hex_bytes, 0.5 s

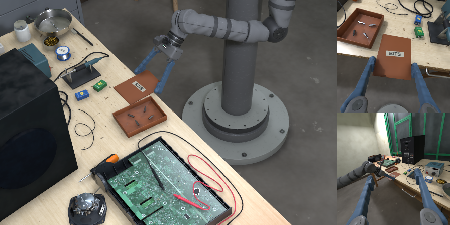R -174 1181 1831, -5 7 -100, -100 -1 5, 124. L -123 1407 1449, -55 73 -41, -59 0 80, 110. Camera 1415, -3 74 68, 100 4 0

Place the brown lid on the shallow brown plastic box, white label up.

8008008008008008000009987546F3800800800400
